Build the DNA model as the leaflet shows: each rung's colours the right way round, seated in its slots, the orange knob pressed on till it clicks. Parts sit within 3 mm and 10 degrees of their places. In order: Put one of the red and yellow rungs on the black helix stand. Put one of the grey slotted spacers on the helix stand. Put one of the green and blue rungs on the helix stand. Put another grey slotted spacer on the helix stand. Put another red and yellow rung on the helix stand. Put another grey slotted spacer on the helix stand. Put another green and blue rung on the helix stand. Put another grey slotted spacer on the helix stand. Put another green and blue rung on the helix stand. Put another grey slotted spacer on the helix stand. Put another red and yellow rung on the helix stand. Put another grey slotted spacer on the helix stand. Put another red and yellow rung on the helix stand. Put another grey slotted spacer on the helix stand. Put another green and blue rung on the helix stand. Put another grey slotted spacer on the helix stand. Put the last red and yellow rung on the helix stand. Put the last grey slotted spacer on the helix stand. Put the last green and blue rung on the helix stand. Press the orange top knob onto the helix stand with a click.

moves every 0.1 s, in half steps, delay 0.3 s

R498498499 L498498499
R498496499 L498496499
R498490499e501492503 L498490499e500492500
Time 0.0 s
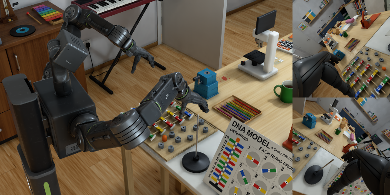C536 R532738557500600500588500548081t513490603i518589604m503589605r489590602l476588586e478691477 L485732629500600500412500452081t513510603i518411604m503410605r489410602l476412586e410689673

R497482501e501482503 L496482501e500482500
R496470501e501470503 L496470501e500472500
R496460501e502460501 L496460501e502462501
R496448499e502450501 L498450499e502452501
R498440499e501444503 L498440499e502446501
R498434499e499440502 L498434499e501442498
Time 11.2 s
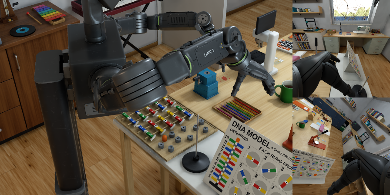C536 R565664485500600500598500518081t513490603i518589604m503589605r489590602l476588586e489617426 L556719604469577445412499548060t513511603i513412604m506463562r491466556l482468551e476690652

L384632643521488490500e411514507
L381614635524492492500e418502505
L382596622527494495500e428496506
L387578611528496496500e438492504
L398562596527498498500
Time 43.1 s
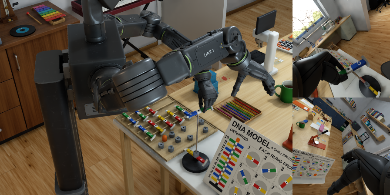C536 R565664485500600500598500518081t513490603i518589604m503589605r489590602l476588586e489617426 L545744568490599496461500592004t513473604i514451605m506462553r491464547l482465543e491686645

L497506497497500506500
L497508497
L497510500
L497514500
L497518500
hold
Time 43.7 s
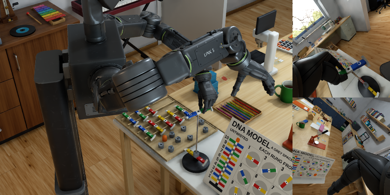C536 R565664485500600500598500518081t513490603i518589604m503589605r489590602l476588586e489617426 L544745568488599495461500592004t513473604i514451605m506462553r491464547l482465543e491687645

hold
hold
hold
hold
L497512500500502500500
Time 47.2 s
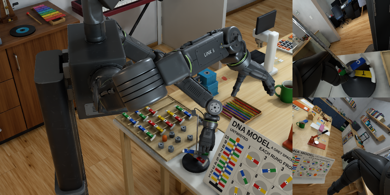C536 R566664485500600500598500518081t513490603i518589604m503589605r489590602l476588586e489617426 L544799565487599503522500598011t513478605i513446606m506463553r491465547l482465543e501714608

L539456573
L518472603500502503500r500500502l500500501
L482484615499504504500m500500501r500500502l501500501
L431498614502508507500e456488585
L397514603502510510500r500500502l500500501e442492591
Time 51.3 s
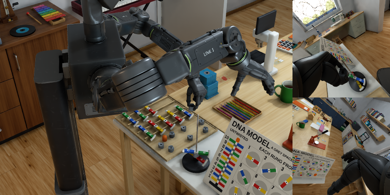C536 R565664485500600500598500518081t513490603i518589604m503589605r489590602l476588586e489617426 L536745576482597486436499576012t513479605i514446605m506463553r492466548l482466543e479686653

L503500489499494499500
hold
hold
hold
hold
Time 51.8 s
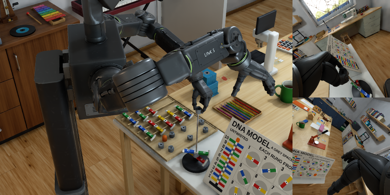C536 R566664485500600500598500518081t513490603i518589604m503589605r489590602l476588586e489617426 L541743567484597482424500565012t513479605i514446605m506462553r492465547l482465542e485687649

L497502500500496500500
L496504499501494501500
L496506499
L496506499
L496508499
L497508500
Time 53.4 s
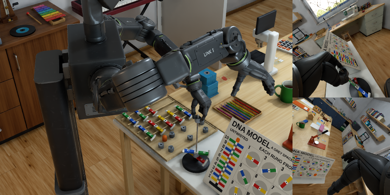C536 R565664485500600500598500518081t513490603i518589604m503589605r489590602l476588586e489617426 L540754567484597482422499563012t513479605i514446605m506462553r492464547l482465542e485694646

L496630502
L497620500
L499594501
L499566501
L500536503
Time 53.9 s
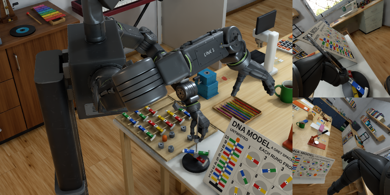C536 R566664485500600500598500518081t513490603i518589604m503589605r489590602l476588586e489617426 L540782567484597482422499563012t514478605i513446606m506462553r492464547l482465542e486704639

hold
L499506501
hold
hold
hold
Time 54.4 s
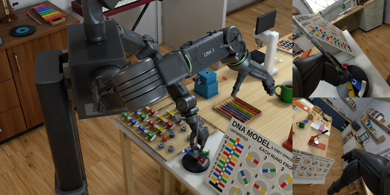C536 R565664485500600500598500518081t513490603i518589604m503589605r489590602l476588586e489617426 L540796567484597482422499563012t514478605i513446606m506462553r492464547l482465542e488709633

L497500500t500494498i501507498
L497498500t499500500i499500500
Lt500501500i500499500
Lt500501500i500498500
Lt500502500i500498500
Lt500503500i500497500
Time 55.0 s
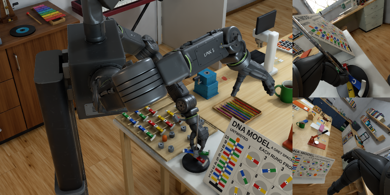C536 R565664485500600500598500518081t513490603i518589604m503589605r489590602l476588586e489617426 L540796567485597482422499563013t514480605i512445606m506462553r492464547l482465542e488710633

L499496499t500507500i500490500m500501503r500500502l500501503
L497490500t499507500i500489499m500501506r500501503
L497470506500498500500t499504500i500493499m500501506r500502504l501502505
L495454520500494500500i500498500m499500505r500501505l500501502
L486454556501478499500i500501500m499500504l500500501
L473468596503458497500r500500503l500500501
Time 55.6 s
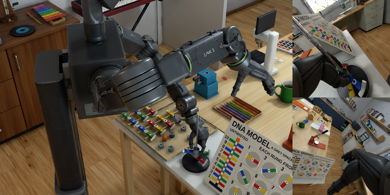C536 R565664485500600500598500518081t513490603i518589604m503589605r489590602l476588586e489617426 L540795567485597482422499563024t513486605i512435606m506463556r492465549l481466544e487709633

L461488626506440497500
L454506644506430497500r500500502
L453518654507424496500r500500501l500500501
L453526657508422497500l500500501
L455530655510422498500l500500501
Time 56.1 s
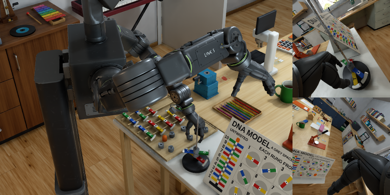C536 R566664485500600500598500518081t513490603i518589604m503589605r489590602l476588586e489617426 L537789579489597481412499547026t513487605i512434605m505464562r492466554l482467548e475708643

L455534655510422498500l501500502e402508504
L453534654510422498500
L453536654511422500500
L452534650510422501500
L453534646509426503500
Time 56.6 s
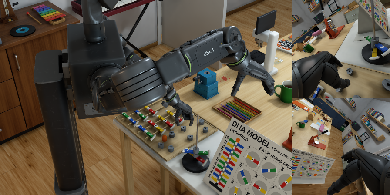C536 R565664485500600500598500518081t513490603i518589604m503589605r489590602l476588586e490617426 L530793606498598482400499502026t513487605i512434605m505464562r492466555l482467549e451710647

L458530623509438503500
L467524596507452501500
L478514561504470501500e493504496
hold
hold
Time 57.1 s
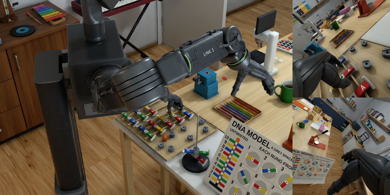C536 R565664485500600500598500518081t513490603i518589604m503589605r489590602l476588586e490617426 L521800638506599489414499449026t513487605i512434605m505464562r492466555l482467550e439712646

hold
L497500500
hold
L499508499t500495500i500505500
L497522497500498500500
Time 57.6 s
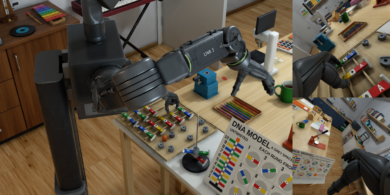C536 R565664485500600500598500518081t513490603i518589604m503589605r489590602l476588586e490617426 L518802646506599491422500438026t513487605i512434605m505464562r492466555l482467550e438712645

L498534496t500495500i500505500
L498536496t500495500i500505500
L498528496t500495500i500505500
L499518499t500495500i500505500
Lt500495500i500505500
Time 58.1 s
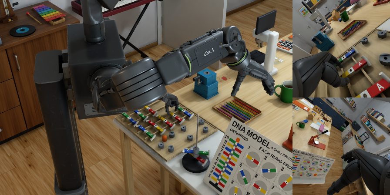C536 R565664485500600500598500518081t513490603i518589604m503589605r489590602l476588586e490617426 L518805646506599492422500437019t513482605i513439605m505464562r492466555l482467550e438714644

Lt500495500i500505500
Lt500495500i500505500
L499500499t500495500i501505500
Lt500494500i501505500
Lt500498499i500502499
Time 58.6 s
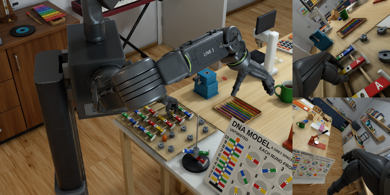C536 R565664485500600500598500518081t513490603i518589604m503589605r489590602l476588586e490617426 L518809645506599492422500437007t513475605i513446605m505464562r492466555l482467550e439717641

Lt500494498i500506498r500500499l500500499
Lt501490496i501510496m500500498r500500497l500500498
L499484499500502500500t501487496i502512496
L499456499500508500500t501488496m500500497l500500498
L505424483500524500500r500500498l500500498
L514400453500546500500m500500497r500500498
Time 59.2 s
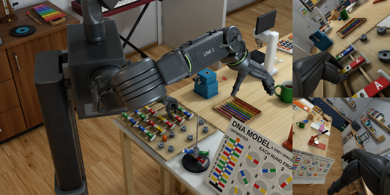C536 R565664485500600500598500518081t513490603i518589604m503589605r489590602l476588586e490617426 L518809645506599492422500437003t513472605i513449605m505463562r492466554l482467549e439717641

L523388420500566500500r500500498l501500498
L533384396500578500500
L539386383500582500500m500500497r500500498l500500498
L541388376500584500500
L540390373499586501500
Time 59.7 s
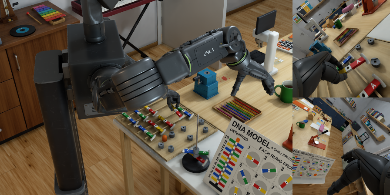C536 R565664485500600500598500518081t513490603i518589604m503589605r489590602l476588586e490617426 L520795640505599491411500454002t513471604i513450605m505463558r492466551l482467546e439707649

L540390373497586500500m500500498r499499498l500499499
L542390372497586500500
L542388372497586500500
L543386370497586500500m500499499r500499499l500499499
L543386370497586500500e604494483
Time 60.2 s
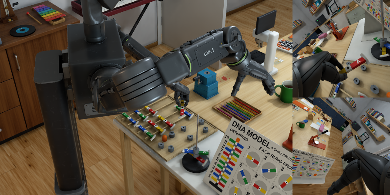C536 R565664485500600500598500518081t513490603i518589604m503589605r489590602l476588586e490617426 L529773616499600491400500509002t513471604i513449605m505463555r492466549l482466544e448696656

L545394366497586500500
L544408360500586500500
L540434367500578500500
L535462384499562499500
L525484416499542499500
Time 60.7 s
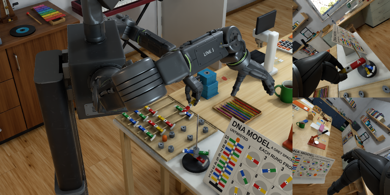C536 R565664485500600500598500518081t513490603i518589604m503589605r489590602l476588586e490617426 L537751590493599492422500562003t513471604i513449605m505462553r492465547l482465543e466694655

L513496449
hold
hold
L497498500
hold
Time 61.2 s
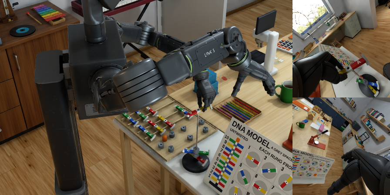C536 R566664485500600500598500518081t513490603i518589604m503589605r489590602l476588586e489617426 L544744569491599495452500588003t513471604i513449605m505462553r492465547l482465543e485698644

hold
L496502502
L493506502
L493508502
L496508502
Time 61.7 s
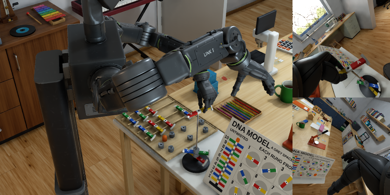C536 R565664485500600500598500518081t513490603i518589604m503589605r489590602l476588586e489617426 L545744569491600495453500588003t513471604i513449605m505462553r492465547l482465543e486698644

L497506500t503489496r500499500
L499506499
L499512499
L497516500
L497514500
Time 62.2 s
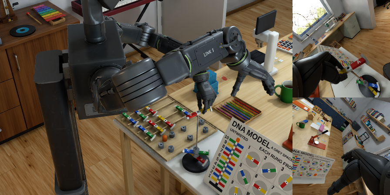C536 R565664485500600500598500518081t513490603i518589604m503589605r489590602l476588586e489617426 L544745569491600495453500588003t513471604i513449605m505462553r492465547l482465543e485698644

Lt500489497
L497504500
hold
hold
hold
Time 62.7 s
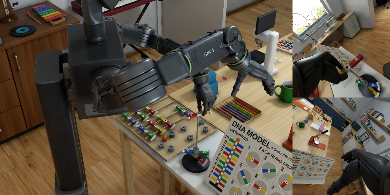C536 R565664485500600500598500518081t513490603i518589604m503589605r489590602l476588586e489617426 L544748569491600495453500588003t514471604i513450605m505462553r492464547l482465543e485699643

L497500503
L499500504
hold
hold
hold
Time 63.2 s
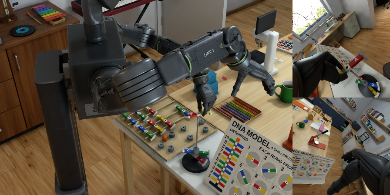C536 R565664485500600500598500518081t513490603i518589604m503589605r489590602l476588586e489617426 L544748569491600495453500588003t513471604i513450605m505462553r492464547l482465543e485699643

hold
hold
L497510500
L496528502
L496558502
L497586500
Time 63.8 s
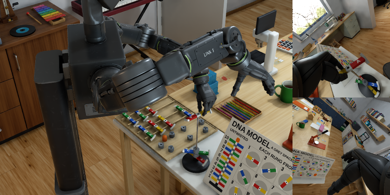C536 R565664485500600500598500518081t513490603i518589604m503589605r489590602l476588586e489617426 L544748569491600495453500588003t514471604i513450605m505462553r492464547l482465543e485699643

L499608501
L499622501500500500500e498542468
L496628502
L496628502
L496624502
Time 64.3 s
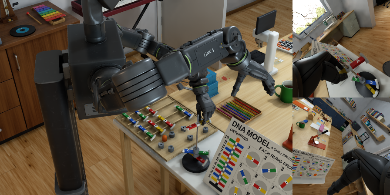C536 R565664485500600500598500518081t513490603i518589604m503589605r489590602l476588586e489617426 L544762569491599495453500588003t514471605i513450605m505462553r492464547l482465543e484704641

L497614500
L497588500
L497562500501502499500
L499532499501510499500
L499514499501516499500
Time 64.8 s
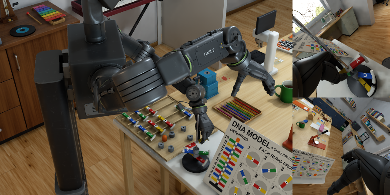C536 R566664485500600500598500518081t513490603i518589604m503589605r489590602l476588586e489617426 L544787569490599495454500589003t514471605i513450605m505462553r492464547l482465543e483714632

L500502497500516500500
hold
hold
hold
hold
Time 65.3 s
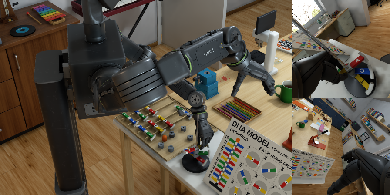C536 R565664485500600500598500518081t513490603i518589604m503589605r489590602l476588586e489617426 L544793569490599496460500592003t514471605i513450605m505462553r492464547l482465543e485717628

Lt500491497i501509497
L499498501t500497499i500503499
Lt500501500i500499500
Lt500501500i500499500
Lt500502500i500498500
L497498500t500502500i500498500
L497496500t500506500i500495500m500500501r500501501l500501501
